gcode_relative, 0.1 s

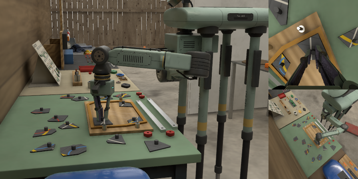R 580 248 42, 0 0 -100, 90 -44 0, 12. Base. Camera 691 1445 428, -19 -96 -22, -98 20 0

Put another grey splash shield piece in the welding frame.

G91 G1 X0.1 Y-0.4 Z-2.0 A0.0 B0.0 C0.0 S0.0
